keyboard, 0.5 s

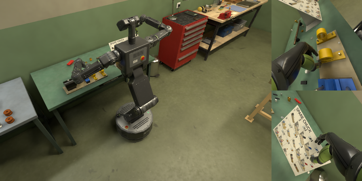R -24 827 1752, 0 100 0, -93 -1 36, 56, tips 15 11 125, 24 82 126, 7 82 125, -10 40 66, -22 39 59. L -491 1083 1357, 0 100 1, -59 1 -81, 14, tips 15 -27 124, 15 -68 125, 6 -43 72, -10 -41 63, -22 -40 57. Base. Camera 1980, 0 71 71, 100 0 0

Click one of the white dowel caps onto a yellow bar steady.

L> r14 x6 thumb 0 -4 0 index 0 5 0 middle 0 1 1 ring 0 1 3 little 1 1 2
